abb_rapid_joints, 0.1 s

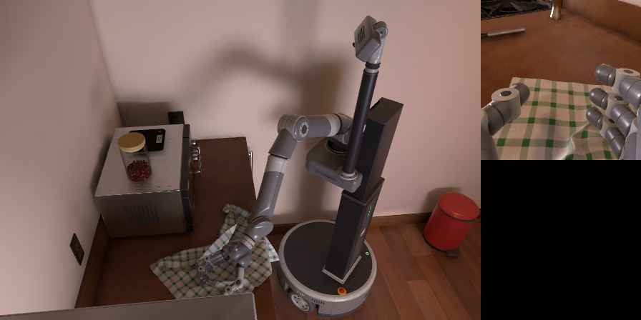R joints -78 60 18 82 15 -35 74, 65 892 992, 1 94 -35, 100 2 6, 73, tips 0 -50 176, 30 48 178, 0 46 178, -30 46 178. Torso joints 806. Camera -479 1373 2166, 50 -58 -64, -77 -64 -1
MoveAbsJ [-77.6,59.7,18.4,82.1,15.3,-35.3,74.0], vmax, fine, tool0;
g_MoveTo 72.8;
Set_thumb [0.0,-50.4,176.2];
Set_index [30.3,47.9,178.4];
Set_middle [0.0,45.7,178.2];
Set_ring [-30.3,45.6,178.1];
Set_torso [806.3];

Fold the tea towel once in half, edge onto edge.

MoveAbsJ [-78.7,62.3,18.5,78.2,15.6,-36.3,73.6], vmax, fine, tool0;
g_MoveTo 53.1;
Set_thumb [0.0,-39.1,176.2];
Set_index [30.3,36.0,178.4];
Set_middle [0.0,33.8,178.2];
Set_ring [-30.3,33.8,178.1];
